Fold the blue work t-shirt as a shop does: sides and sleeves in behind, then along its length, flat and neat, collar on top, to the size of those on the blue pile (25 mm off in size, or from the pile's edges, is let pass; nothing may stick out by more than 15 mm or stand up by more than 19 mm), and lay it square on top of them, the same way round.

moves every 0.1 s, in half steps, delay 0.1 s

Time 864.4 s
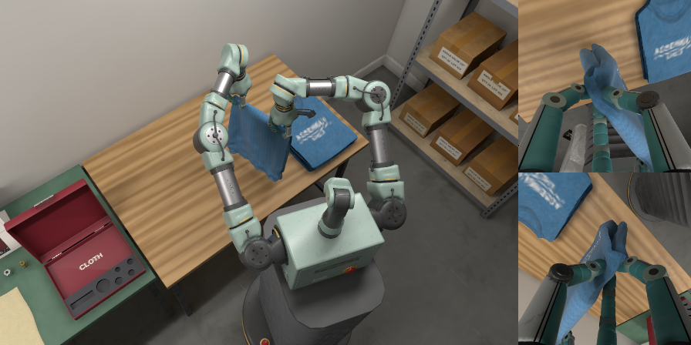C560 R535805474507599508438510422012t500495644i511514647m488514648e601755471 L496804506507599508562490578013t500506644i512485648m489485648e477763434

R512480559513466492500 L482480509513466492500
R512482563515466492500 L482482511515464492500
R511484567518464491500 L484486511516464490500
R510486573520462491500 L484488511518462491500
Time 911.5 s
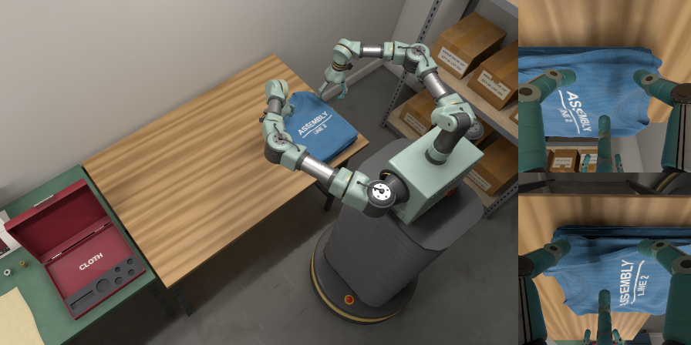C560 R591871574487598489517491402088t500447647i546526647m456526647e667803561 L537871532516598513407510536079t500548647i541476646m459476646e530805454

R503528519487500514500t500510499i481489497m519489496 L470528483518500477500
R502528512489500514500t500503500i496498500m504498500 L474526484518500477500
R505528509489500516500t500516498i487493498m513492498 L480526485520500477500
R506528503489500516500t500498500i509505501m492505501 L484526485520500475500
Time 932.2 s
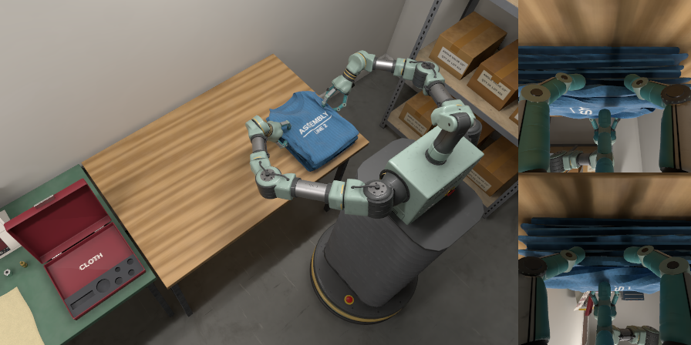C560 R593886569452579461524469408055t500464646i530518646m470517646e685827562 L541886526550577541415532543054t500536647i531483647m470483647e525828434

R497496493 L513494506
L511494506
L512496504t500500499
R499498496 L510498504
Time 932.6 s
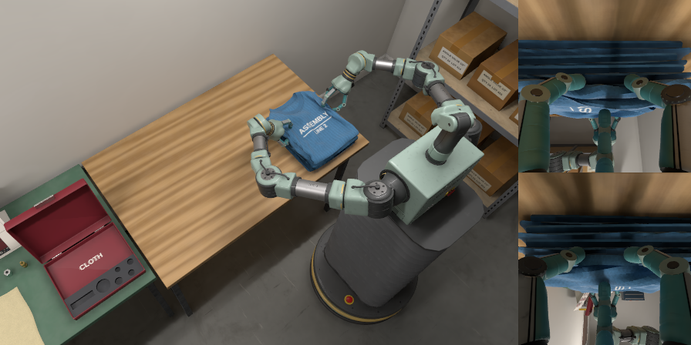C560 R593886569452579461524469408055t500464646i531518646m470517646e685827562 L542885527549577541415532543054t500536647i531483647m470483647e525828434

hold
L506498501
hold
Li499499500
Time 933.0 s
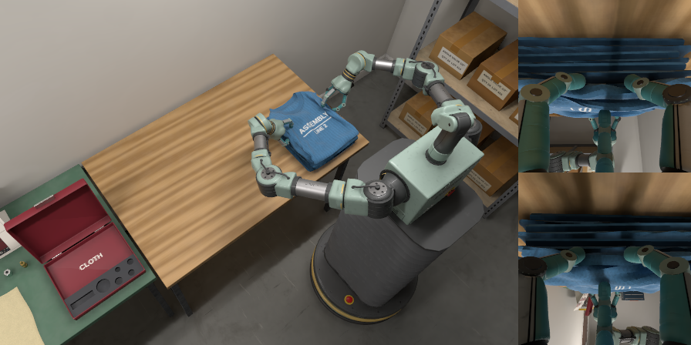C560 R592885568452579461524469408055t500464646i531518646m470517646e684827562 L543885528549577540415532543055t500536646i531483646m470483647e525828435

Rt500500501i500501501 Li499498500
hold
L502498498t500500501i500500501
R503498496t500490500i509505500m492505500 Lt500509500i508496500m492495500
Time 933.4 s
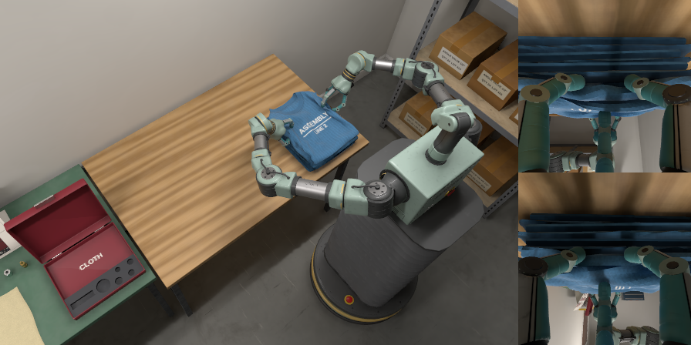C560 R592885568452579461524469408054t500465647i530518647m470517646e684827562 L543885528550577540416532543054t500536646i530482646m470483647e525828435

Rt500479499i519510499m485509500 L501498496t500517500i516492500m485491500
R504498499t500468498i528516498m479512500 L497498493t500529499i526486499m479488500
R508498503t500471498i529516497m477514500 L491500490t500539498i534482497m477487500
R511496506t500483500i516509499m482510500 L488500488t500522499i530484496m483490500
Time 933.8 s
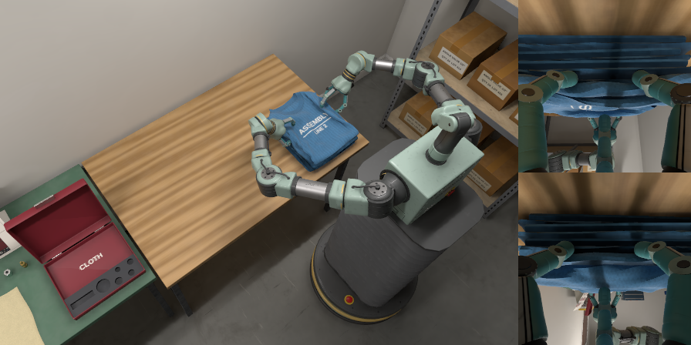C560 R593886568452579461524469408091t500444647i547527647m457525647e684827562 L543885528550577541415532543085t500552647i543475647m456475647e525828435

R513496508t500495501i505503501 L484498485t500507500i512493498m490494499
R515494509 L483496481t500497501i498501501
R516494511502500500500t500502500i498499501m499501500 L479494478t500497501i493504502
R518490511503500496500 L475492478499500504500i494503502
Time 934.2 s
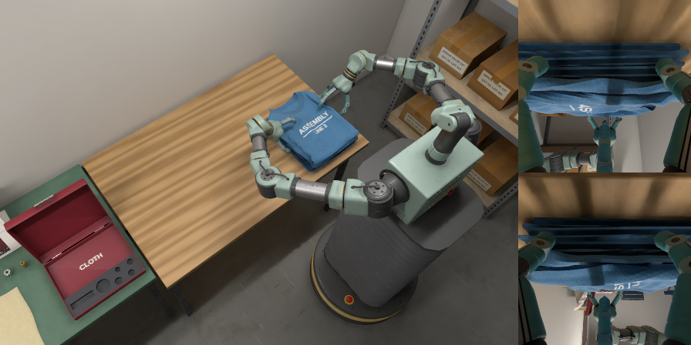C560 R594886570452579461524469408126t500428647i562536646m439535647e686827562 L541885526550577541416532543130t500573646i567462645m440465647e524828433

R518488511505500495500 L473490477497500506500t500499500
R517482509508500491500 L477484478492500509500
R515476509510500489500 L481478481490500511500
R511466506511500486500 L488466486487500514500
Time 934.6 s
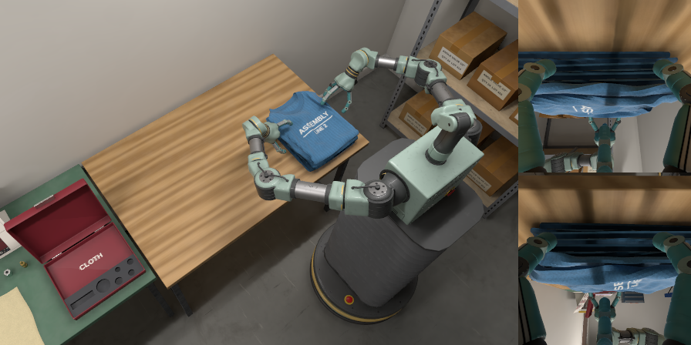C560 R597884572454581463523471407125t500430646i561535647m439535647e687825563 L536884523548578539415531542125t500571646i561465647m439465646e523826431

R510456504513500484500 L491458490485500520500
R506448501515500480500 L497448493482500523500
R505442497518500479500 L501442496482500525500
R501438492518500477500 L509438497482500523500
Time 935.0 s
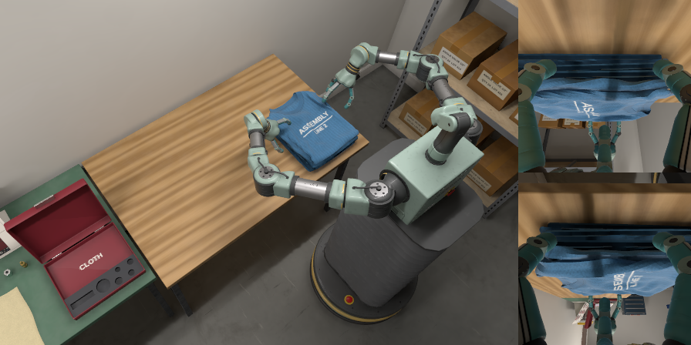C560 R598880573460586468521474406125t500430646i561535647m439535647e686818564 L534880521541584534412527540125t500571646i561465647m439465646e522819432

R498436486518500477500 L516436499482500523500
R496432477518500477500 L526432500480500523500
R495430471520500477500 L534428504480500523500
R493426466520498475500 L538426504480500523500
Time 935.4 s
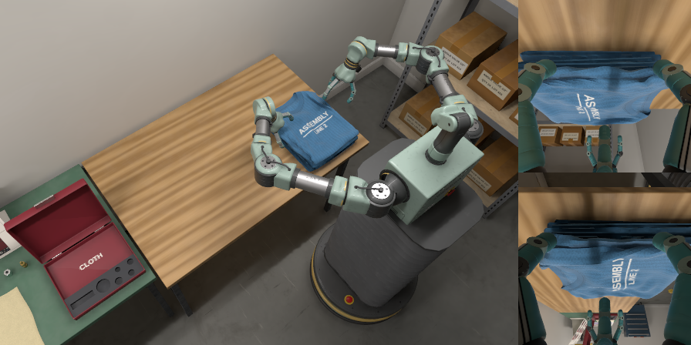C560 R599869572473594478518483403125t500430646i561535647m439535647e682807564 L535869520528593523409518537125t500571646i561465647m439465646e522808436

R493426466518498475500 L540426503482500523500
R491424466518500477500 L538424502482500523500
R491422468516500478500 L536422502482502523500
R491418468517500481500 L534418504482502523500
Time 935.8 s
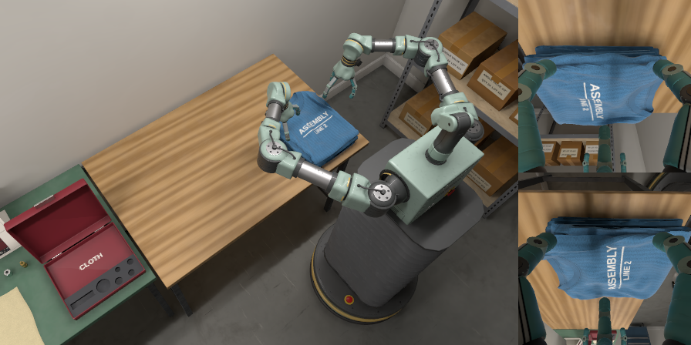C560 R598857567487598489517491402125t500430646i561535647m439535647e676795562 L541857521515598513407510536125t500571646i561465647m439465646e526796443

R493418468515500480500 L534418504482500521500
R493420470515500482500 L532420503485500520500
R492428474513500484500 L528428503485500518500
R493440479510500488500 L522440502487500514500
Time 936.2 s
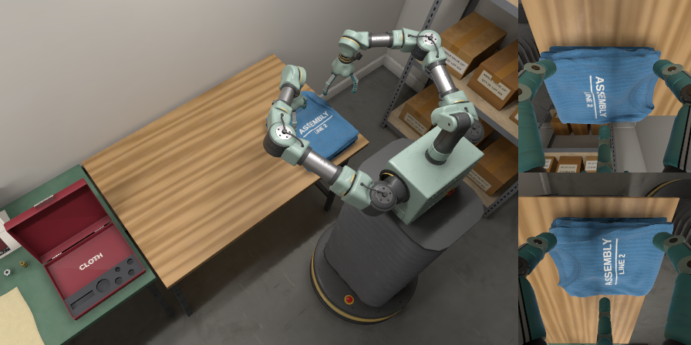C560 R596844563497600498516499401125t500430646i561535647m439535647e669783558 L546844522503600503406502535125t500571646i561465647m439465646e532783450

R497458483506500491500 L516456501
R498474489503500494500 L510474500495500505500
R501486494 L506486499
hold
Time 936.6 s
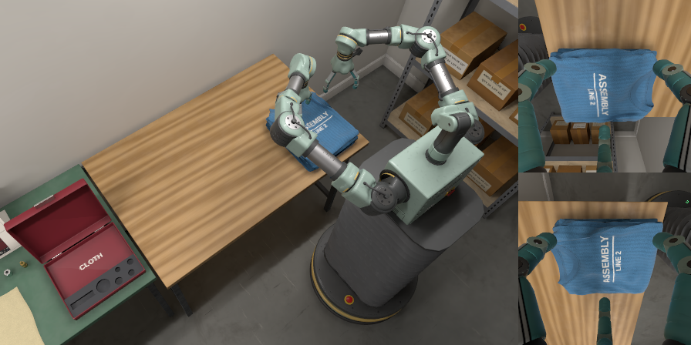C560 R596836560503600503516502401125t500430646i561535647m439535647e664776554 L549836522497600497406498535125t500571646i561465647m439465646e536776454

hold
hold
R500502498t500504500i497498500m503498500
R500506498500498500500t500511500i490494500m510494500
R498514498t500511500i490494500m510494500
